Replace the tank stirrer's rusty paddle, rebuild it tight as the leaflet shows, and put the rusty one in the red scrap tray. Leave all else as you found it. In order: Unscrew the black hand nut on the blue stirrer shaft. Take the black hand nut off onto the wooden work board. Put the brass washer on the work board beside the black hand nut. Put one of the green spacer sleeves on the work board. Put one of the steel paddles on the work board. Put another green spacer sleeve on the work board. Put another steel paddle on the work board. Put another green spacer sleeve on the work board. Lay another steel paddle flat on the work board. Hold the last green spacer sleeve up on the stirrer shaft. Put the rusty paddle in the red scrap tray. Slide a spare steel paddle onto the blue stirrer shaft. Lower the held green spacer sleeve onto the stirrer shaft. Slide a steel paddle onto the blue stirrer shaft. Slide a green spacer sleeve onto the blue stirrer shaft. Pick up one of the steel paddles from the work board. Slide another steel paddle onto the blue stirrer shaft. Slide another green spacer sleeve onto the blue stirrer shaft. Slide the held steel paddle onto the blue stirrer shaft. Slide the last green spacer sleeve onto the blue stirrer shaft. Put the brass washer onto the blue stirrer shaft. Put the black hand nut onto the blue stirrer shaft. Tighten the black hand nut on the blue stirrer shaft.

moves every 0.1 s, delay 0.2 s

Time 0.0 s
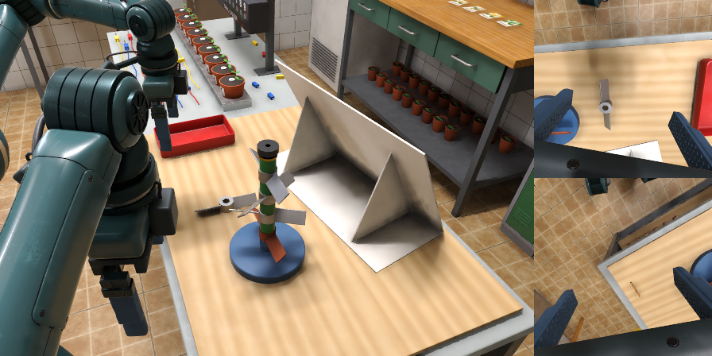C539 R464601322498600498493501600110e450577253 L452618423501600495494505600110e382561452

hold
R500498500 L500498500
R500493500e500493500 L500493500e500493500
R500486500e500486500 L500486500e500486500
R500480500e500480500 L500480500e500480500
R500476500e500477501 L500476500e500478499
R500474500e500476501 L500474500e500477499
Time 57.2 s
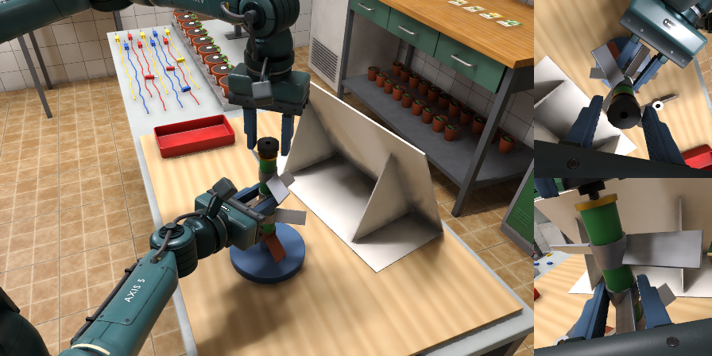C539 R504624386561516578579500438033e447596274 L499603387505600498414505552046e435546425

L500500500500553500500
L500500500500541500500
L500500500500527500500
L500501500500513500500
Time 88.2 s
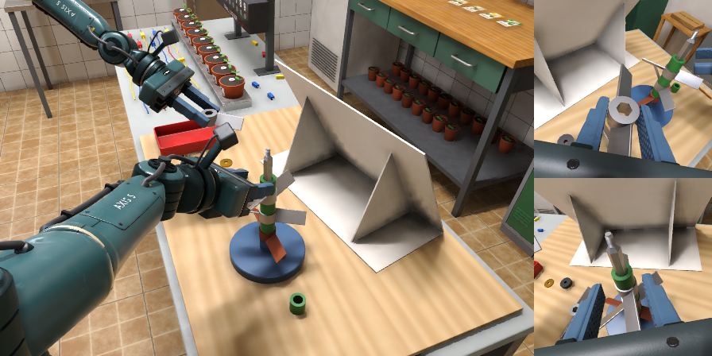C539 R500614381554549569579501438044e455557277 L470615424584550479474504404033e369537459

R508508511 L483534510500482500500
R504504506 L485534509500482500500e510529507
R502501502 L485535508500482500500
L485536508500483500500
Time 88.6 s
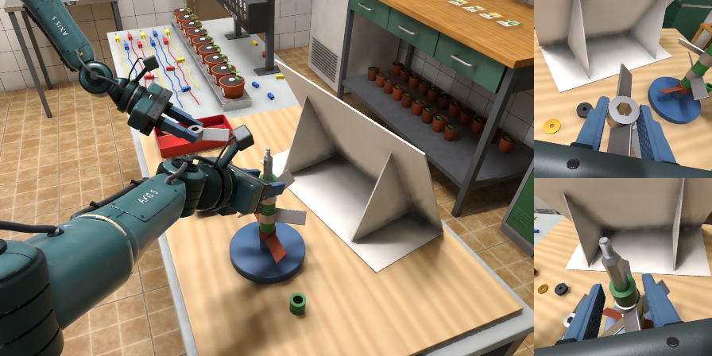C539 R504618386554549569579501438044e455560283 L463628429586550501499504400033e375542460

L485540509500484500500
L488544509500486500500
L492548508500490500500
R500500500 L496545505500495500500
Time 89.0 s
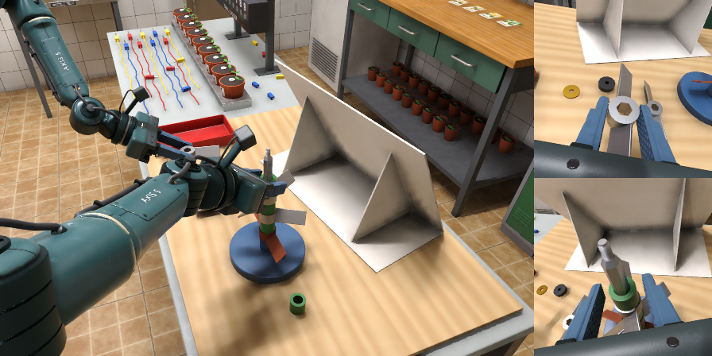C539 R504618387554549569579501438044e455560283 L457645433583551522523504403033e367567462

L499533502
L500519500
L500509499500500500500
L499505499
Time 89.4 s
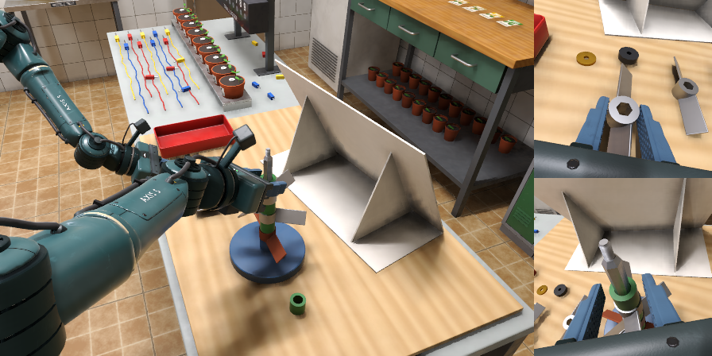C539 R504618387554549569579501438044e455560283 L456661435582551528530504405033e360585458

L499503499
L499502499e496506497
hold
hold
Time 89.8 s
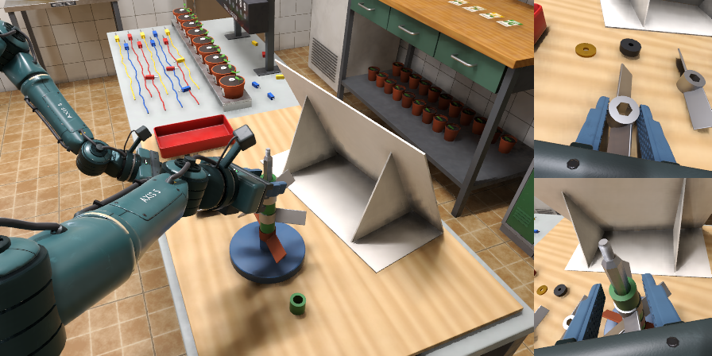C539 R504618387554549569579501438044e455560283 L456663434582550528530504405033e359588457

R500500500500500500493 L500501500500500500515
R501501500500500500489
hold
hold
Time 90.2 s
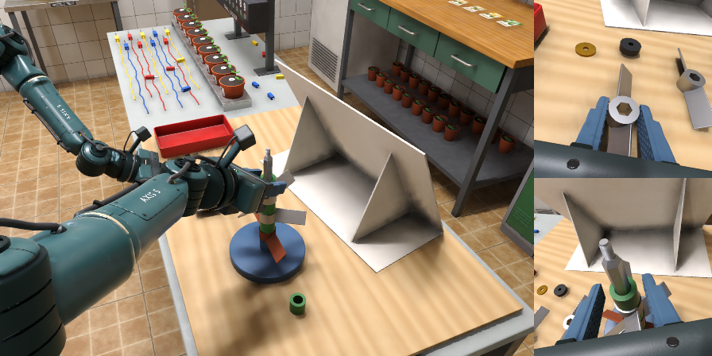C539 R504618387554549569579501438037e455560283 L456664434582550528530504405041e359588457

hold
R500500499500500500467
hold
hold
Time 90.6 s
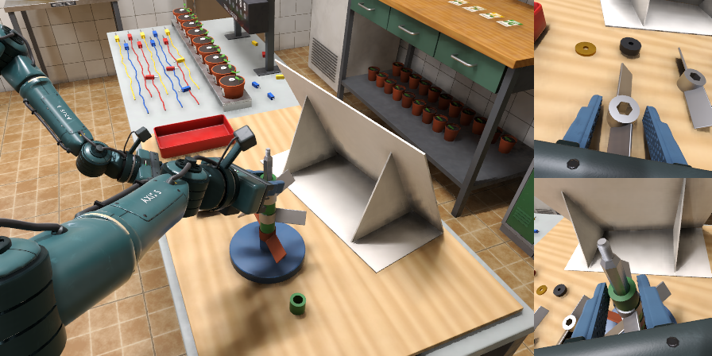C539 R504619387554549569579501438028e455560283 L456664434582550528530504405048e359588457

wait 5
R500499500
R500497499
R500494500
R501492500
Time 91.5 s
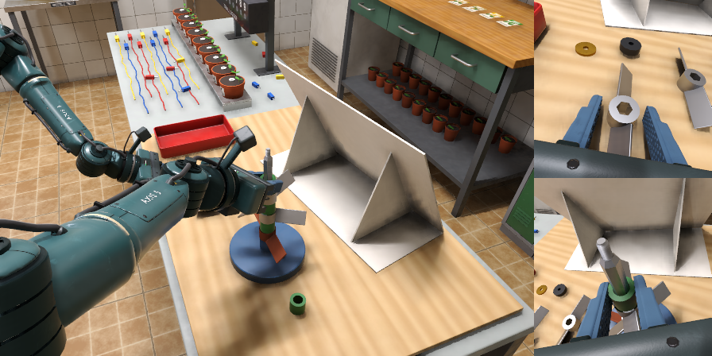C539 R504618387554549569579501438026e455560283 L456664434582550528530504405048e359588457

R500489500
R500486500
R501482499
R501481498
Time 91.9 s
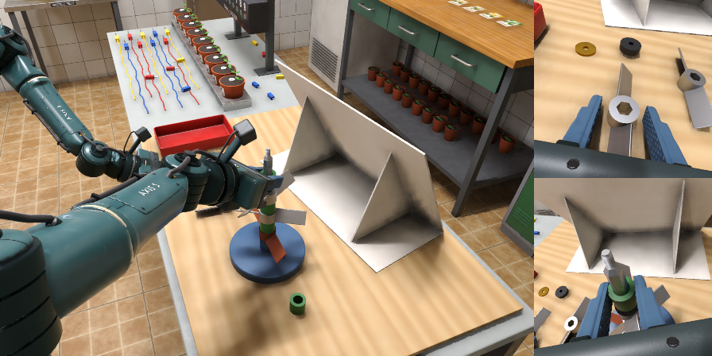C539 R504614387554549569579501438026e454555283 L456664434582550528530504405048e359588457

R500480499
R500479499
R500478499
R499478499
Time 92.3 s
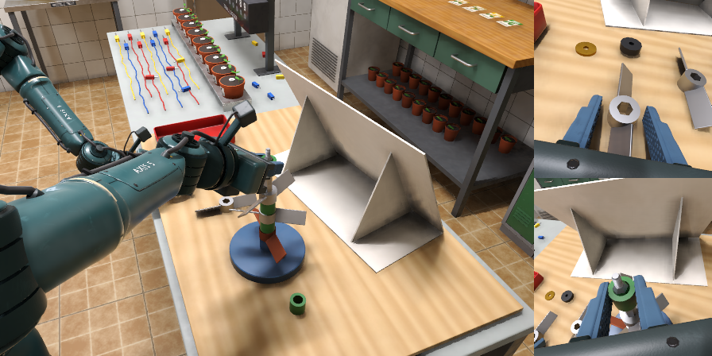C539 R504607387554549569579501438026e454548283 L456664435582550528530504405048e359588457

R499478499
R499478499
R499483501
R500489502
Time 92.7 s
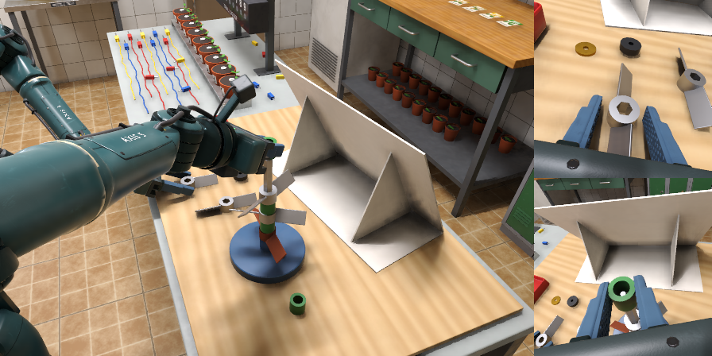C539 R504597386554549569579501438026e452540282 L456664434582550528530504405048e359588457

R500495501
hold
R500500500
hold
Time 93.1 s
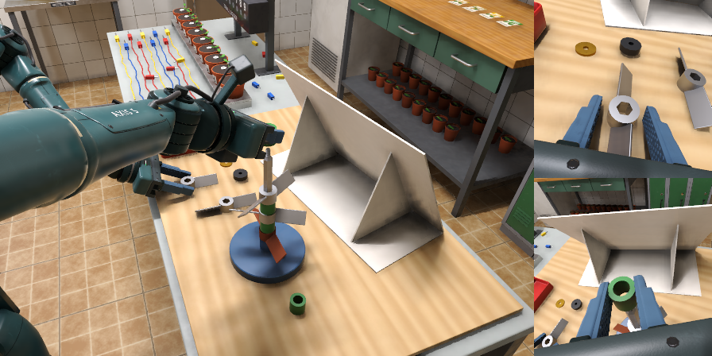C539 R504593386554549569579501438026e451537283 L456664434582550528530504405048e359588457

R500500499
R500499491500502500500
R500498480500504500500
R499500466500507500500
R498503455500510500500
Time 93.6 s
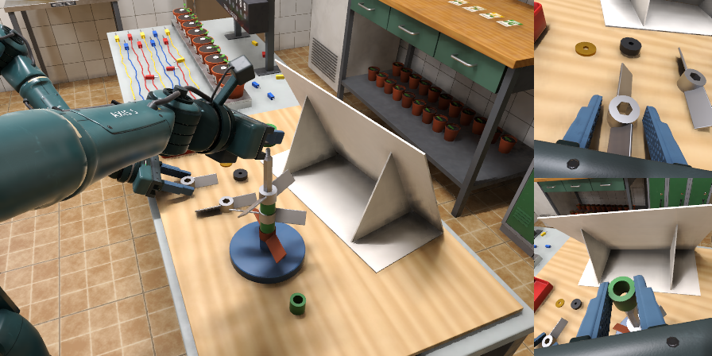C539 R504593384555549568578501437026e451537280 L456664435582550528530504405048e359588457

R497505450500511500500
R497507450500511500500
R500518457500511500500
R502531466500511500500
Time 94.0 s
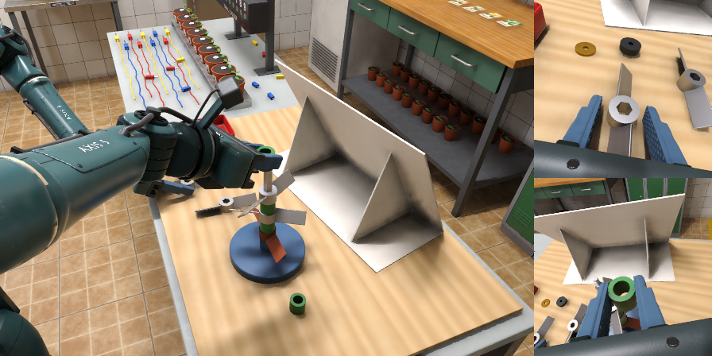C539 R503594365564548560568501427026e452538263 L456664434582550528530504405048e359588457

R504543479500511500500 L500500500
R504549489500510500500
R503552495500508500500
R504551495500508500500
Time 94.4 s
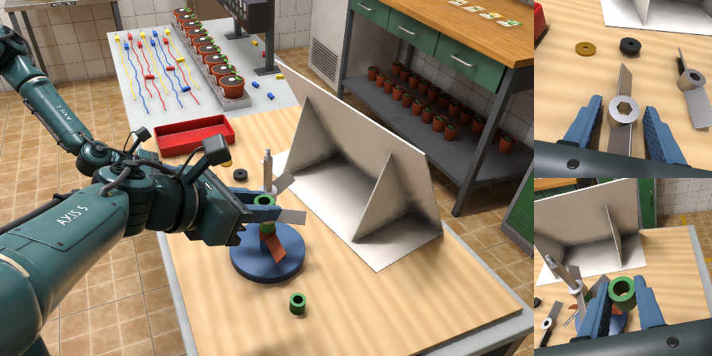C539 R504608352572548549556501417026e454550260 L456664434582550528530504405048e359588457

R503552496500507500500
R502552497500507500500
R501551498500506500500
R502549498500504500500
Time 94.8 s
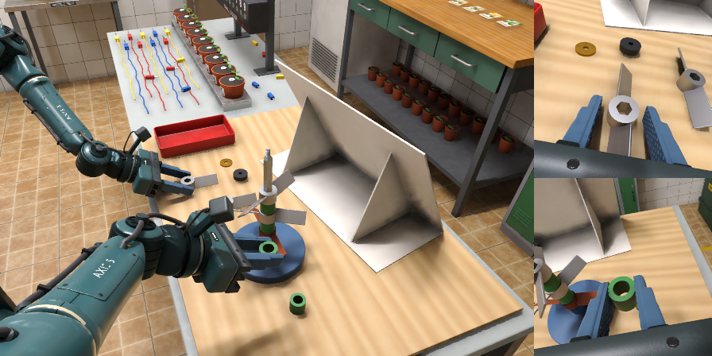C539 R505630350577548541547501412026e455567265 L455664434582550528530504405048e359588457

R502549499500502500500
R501548500e493531514
R500536501
R499522501
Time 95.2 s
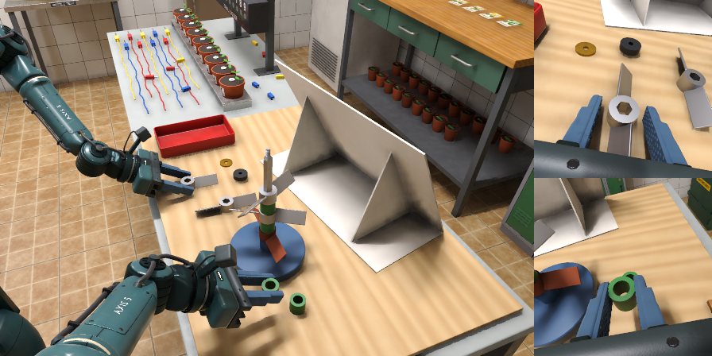C539 R506651349579548537542501409026e453582271 L455664434582550528530504405048e359588457

R499512499
R499507499
R499503500
R499502500
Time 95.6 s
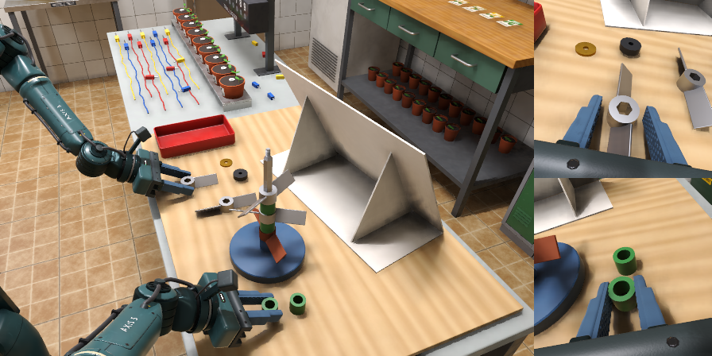C539 R505660349579548537542501409026e451587273 L455664434582550528530504405048e359588457

hold
hold
hold
R500500500500500500518
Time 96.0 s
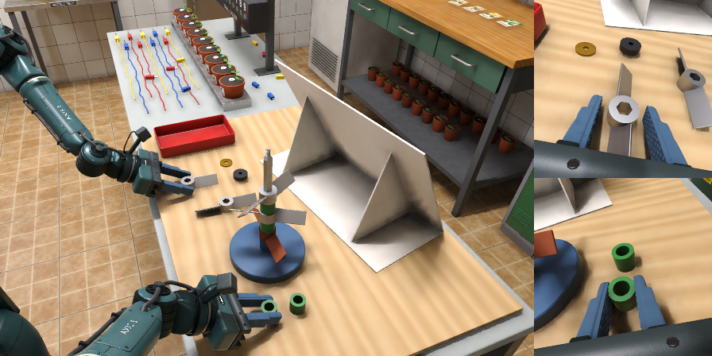C539 R505661349579548537542501409026e451587273 L455664434582550528530504405048e359588457

hold
hold
hold
hold
hold
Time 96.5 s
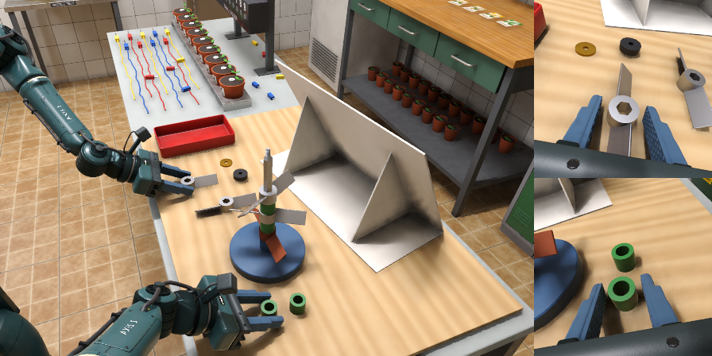C539 R505661349579548537542501409044e451587273 L456664434582550528530504405048e359588457

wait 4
R494492498500500500504
R488483496
R482473494500499500500
R478467495500497500500
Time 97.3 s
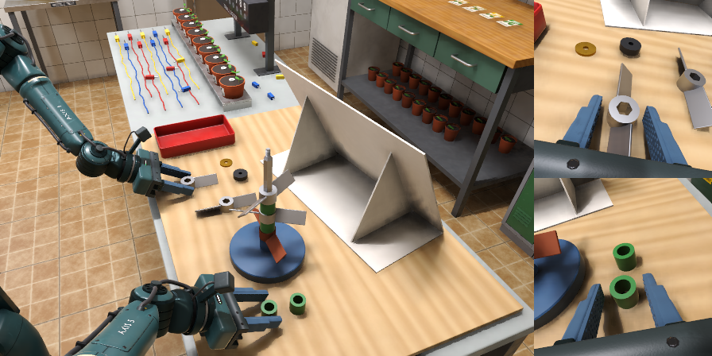C539 R503657348579548537542501409048e452585271 L456664434582550528530504405048e359588457

R478463501500493500500
R480461509499488500500
R483461515500485500500
R486462519500484500500
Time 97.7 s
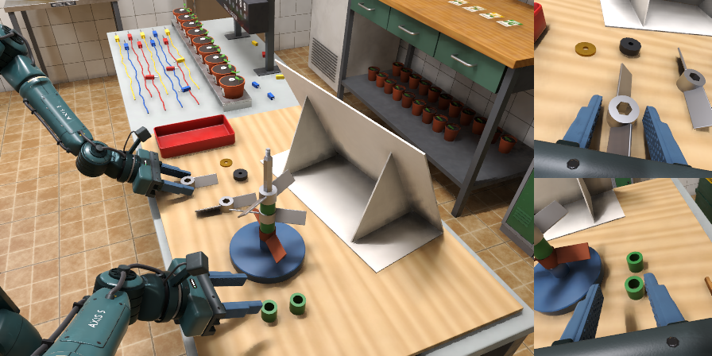C539 R494642349575549545551501414048e454574264 L456664434582550528530504405048e359588457

R492463524500484500500e503465501
R498464529500485500500
R505467533500487500500
R510471536500489500500
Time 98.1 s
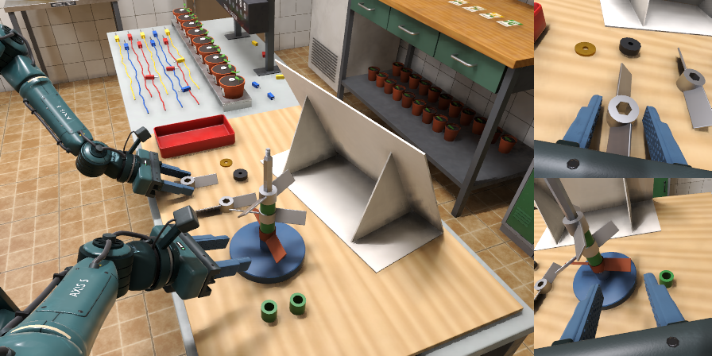C539 R490627359563548560569500427048e455561264 L455664434582550528530504405048e359588457

R514481536500492500500
R517491537500493500503
R520505536
R521515532500499500496
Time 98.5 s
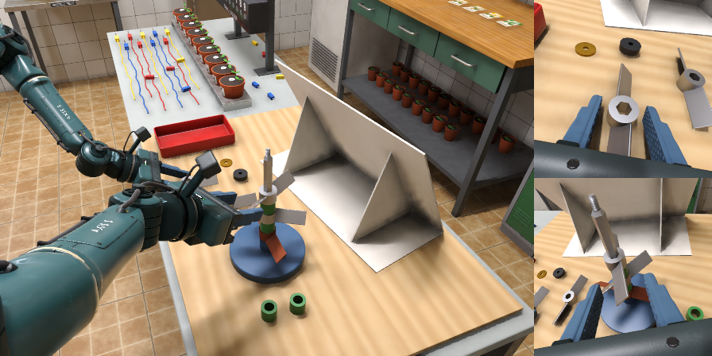C539 R496618375555549568578500437051e455554274 L455664434582550528530504405048e359588457

R517516524
R512511514500500500500
R505506506
hold
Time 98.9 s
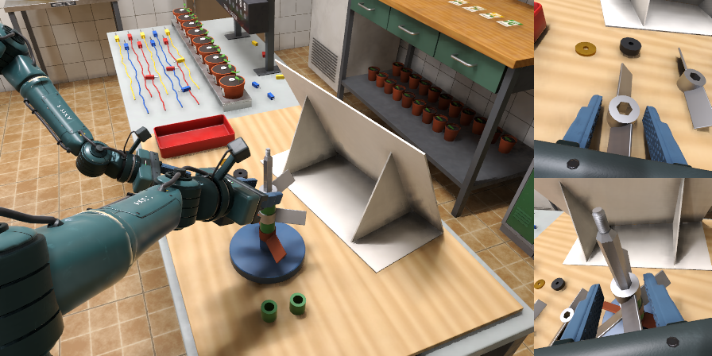C539 R503623386554549569579501438047e454559286 L456664434582550528530504405048e359588457

hold
R501500499
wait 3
R500501499500500500495
R501501499500500500491
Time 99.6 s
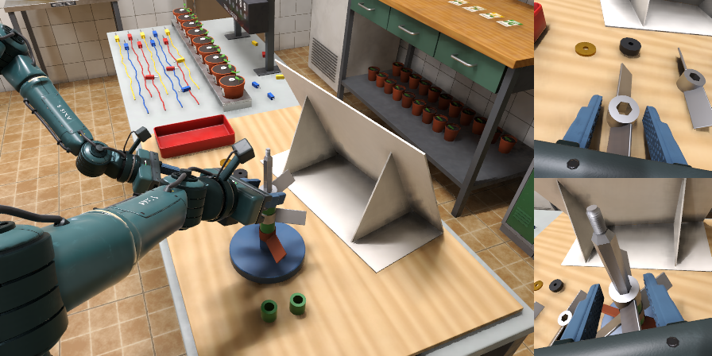C539 R503624386554549569579501438047e454559286 L456664434582550528530504405048e359588457

hold
hold
hold
R500500500500500500462
hold
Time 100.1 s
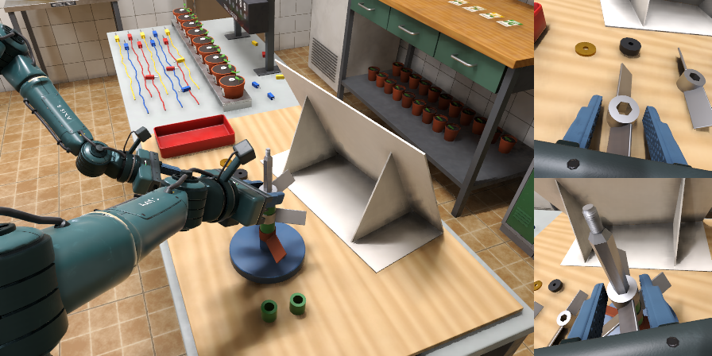C539 R504624386554549569579501438038e454559286 L455664434582550528530504405048e359588457

hold
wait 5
R500499500
R500498501
R500495500
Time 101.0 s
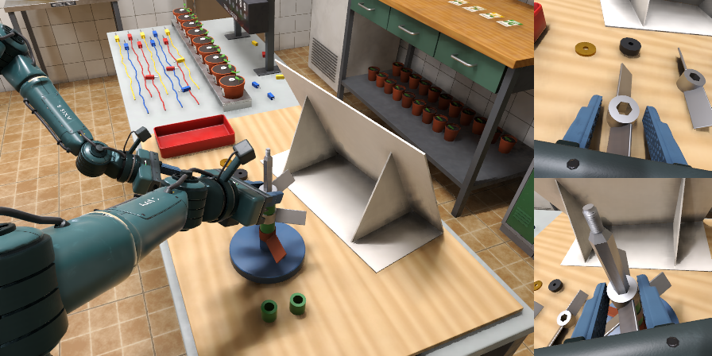C539 R504624386554549569579501438033e454559286 L456664434582550528530504405048e359588457

R500492500
R500487499
R500484499
R501483498
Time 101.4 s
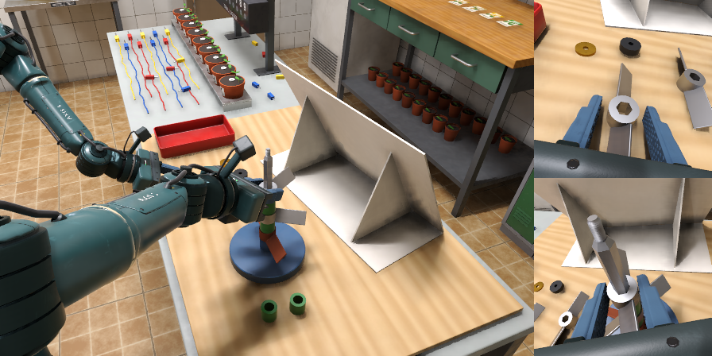C539 R504620386554549569579501438033e454557286 L456664434582550528530504405048e359588457

R501482499
R501481499
R500481500
R500482500
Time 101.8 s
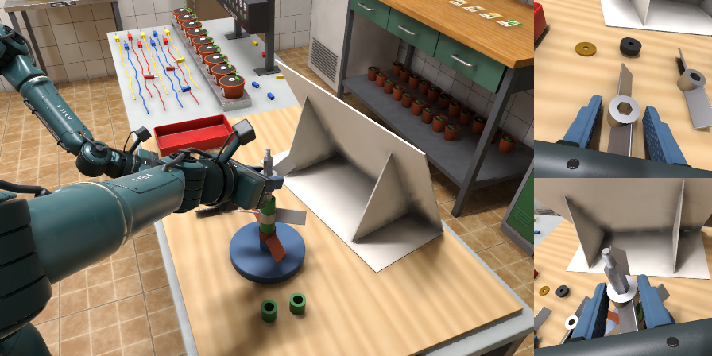C539 R504614386553549569579501438033e453550286 L455664435582550528530504405048e359588457

R500482501
R501482501
R501481501
R501481501
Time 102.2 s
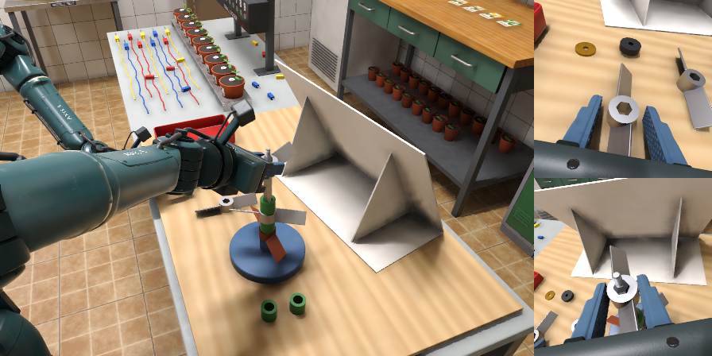C539 R504607386554549569579501438033e452543286 L456664434582550528530504405048e359588457

R500482501
R500482501
R499483501
R499484500
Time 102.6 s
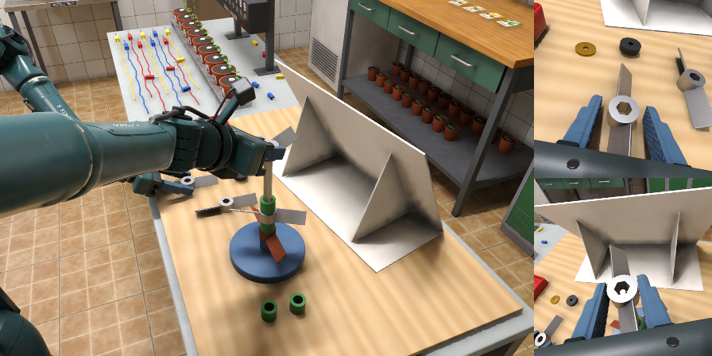C539 R504598387554549569579501438033e449536287 L456664434582550528530504405048e359588457

R500488500
R500493500
hold
hold
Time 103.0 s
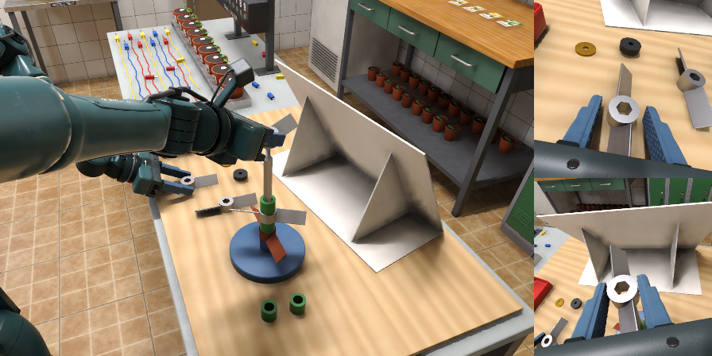C539 R504594387554549569579501438033e447531287 L456664434582550528530504405048e359588457

hold
R499498491500501500500
R496497481500503500500
R493498467501506500500
R491500457501508500500
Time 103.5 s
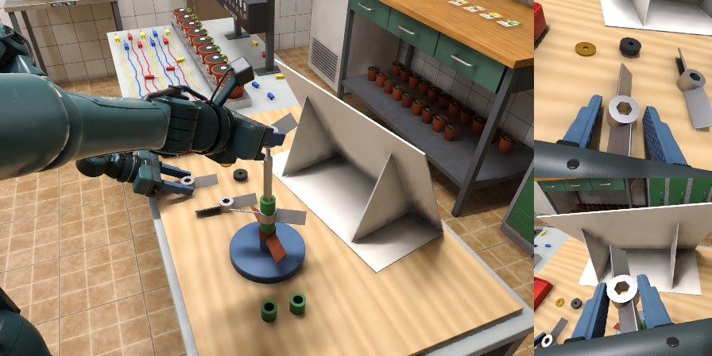C539 R504594384554549568578500437033e448530284 L456664435582550528530504405048e359588457

R490502450500509500500
R490503448500509500500
R491504447500509500500
R493507448500509500500
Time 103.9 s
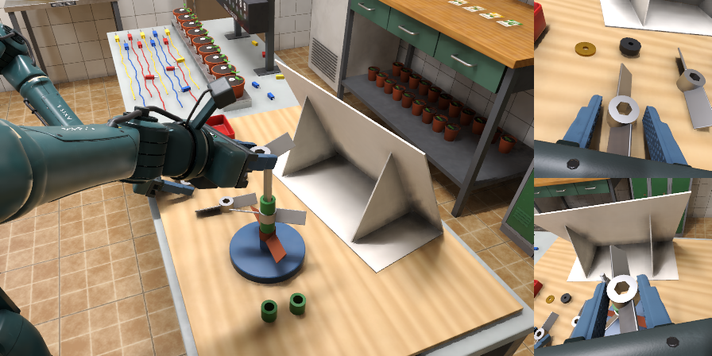C539 R499594363563548561569501428033e448530267 L456664434582550528530504405048e359588457

R496517455500510500500
R498530464499511500500
R501542474499510500500
R504548482500509500500
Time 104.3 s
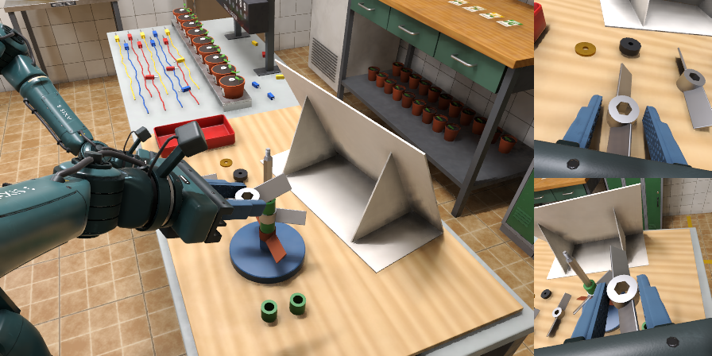C539 R497599345570548553560501420033e448534254 L455664434582550528530504405048e359588457

R504552486500508500500
R503552487500508500500
R504550488500508500500e507545504
R505548490500508500500e504547502 Le500500499
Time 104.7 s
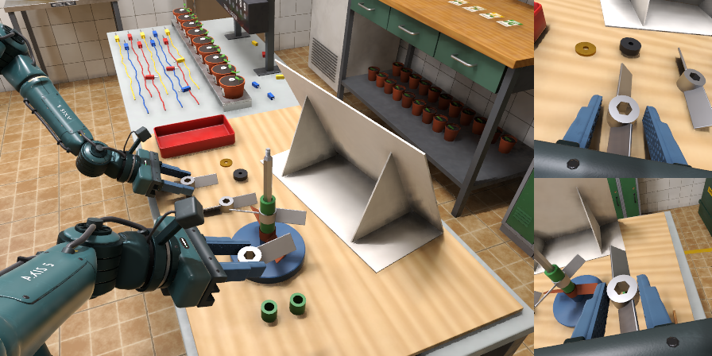C539 R498619337576548543549500413033e453551255 L456664434582550528530504405048e359588457

R504550492500506500500
R502550495500504500500e498547504
R500550498500502500500e494548502
R499547499
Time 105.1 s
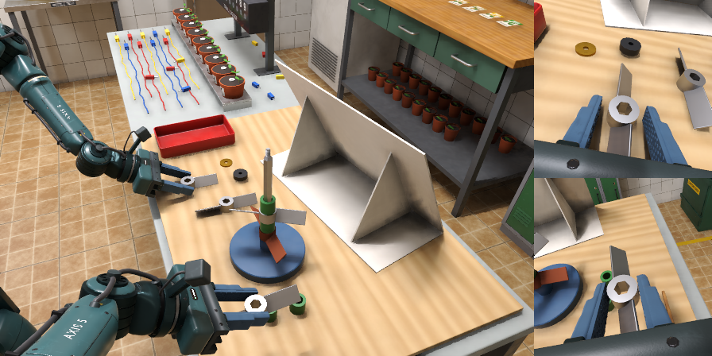C539 R500643333580549535540501408033e454570256 L456664434582550528530504405048e359588457

R498535499
R498523500
R500511501
R500506501
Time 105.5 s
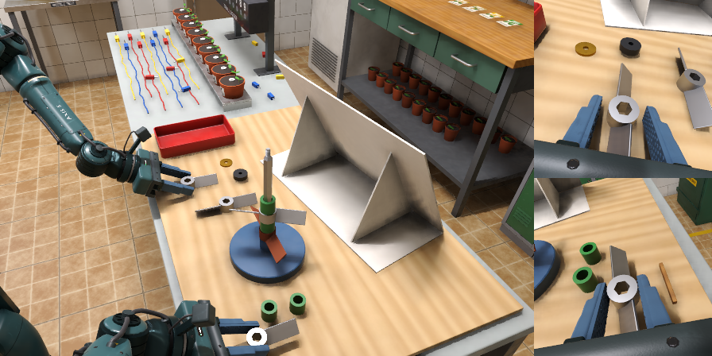C539 R500658332581548534539501408033e451584258 L455664434582550528530504405048e359588457

R500502501
R500502501
hold
hold
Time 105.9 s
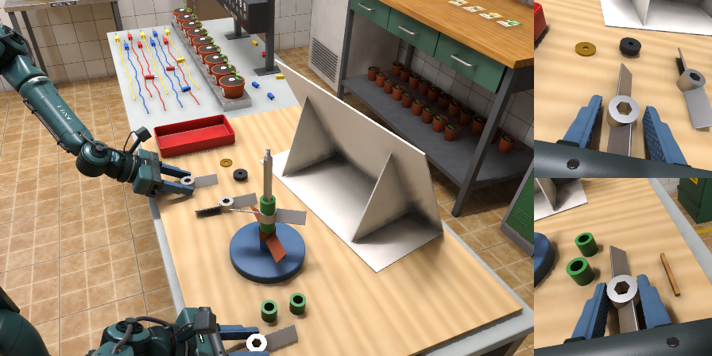C539 R500660333580548534539501408033e451585259 L456664434582550528530504405048e359588457

hold
R500500500500501500515
hold
R499500500500500500500
hold
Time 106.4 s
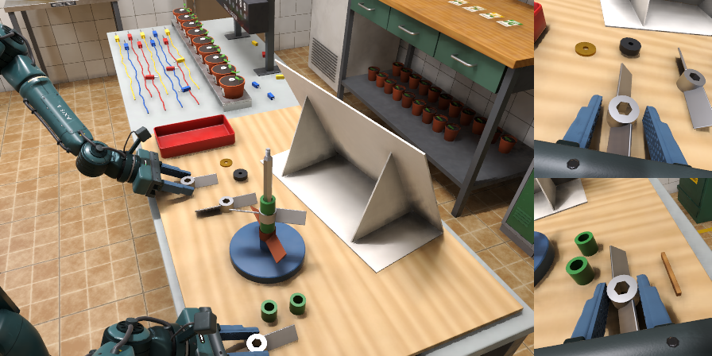C539 R500660333581548534538501408038e451585259 L456664434582550528530504405048e359588457

R500500499
hold
hold
hold
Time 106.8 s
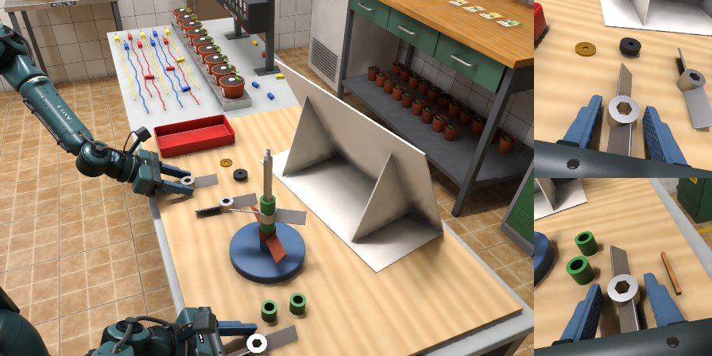C539 R500660333581549534538501408048e451585259 L455664434582550528530504405048e359588457

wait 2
R496491499
R492481498
R488470501500498500500
R485464507500495500500
R484463519500490500500e506472498
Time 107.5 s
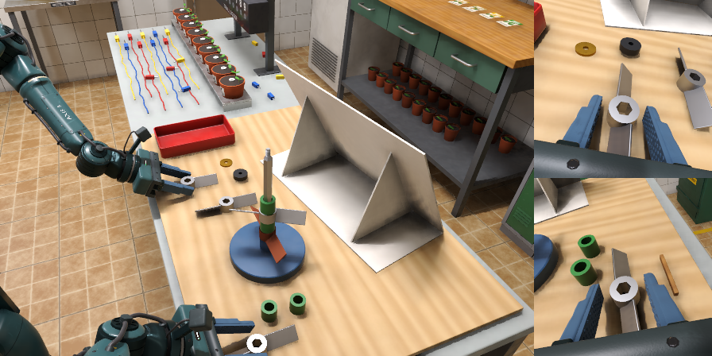C539 R497655332580549534539501408048e452581256 L456664434582550528530504405048e359588457

R483467530500486500503
R483470537500484500500
R485471540500484500495
R492472541500485500500
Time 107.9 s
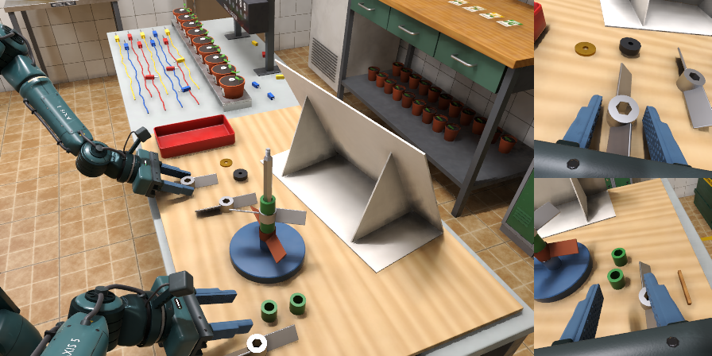C539 R491641342574549546553501415051e454570257 L456664434582550528530504405048e359588457

R500474542500486500496
R509475541500488500500
R514478539500489500500
R519485539500490500500
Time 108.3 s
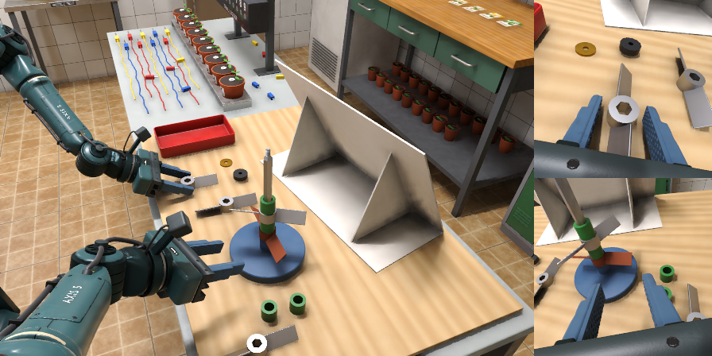C539 R489628362562549562571500429044e455561265 L455664434582550528530504405048e359588457

R522494540500492500500
R524507538500495500500
R525516534
R519517523
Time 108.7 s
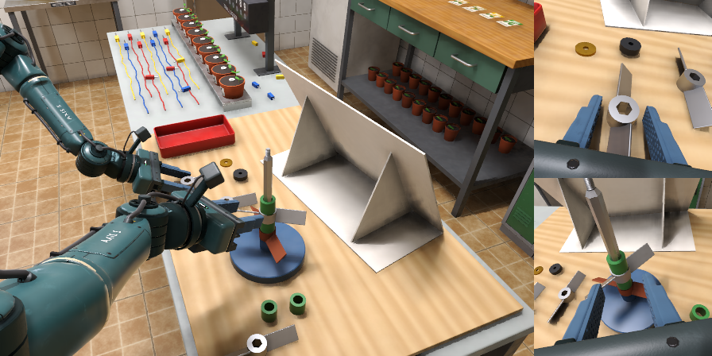C539 R498625379554549569578500438044e455559278 L455664434582550528530504405048e359588457

R512512513
R506507505
hold
hold
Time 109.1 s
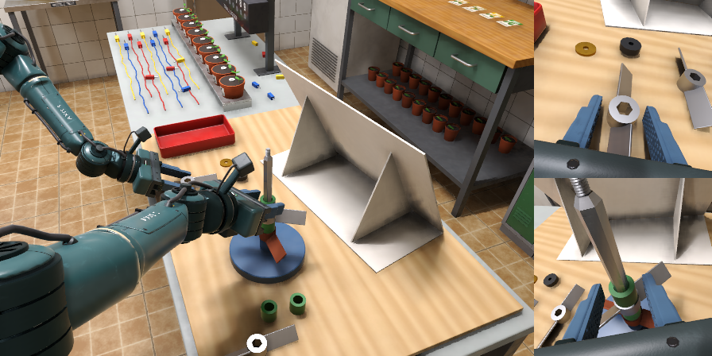C539 R504630386554549569579500438044e454564287 L456664434582550528530504405048e359588457

hold
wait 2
R500500500500500500493
R499500501500500500489
hold
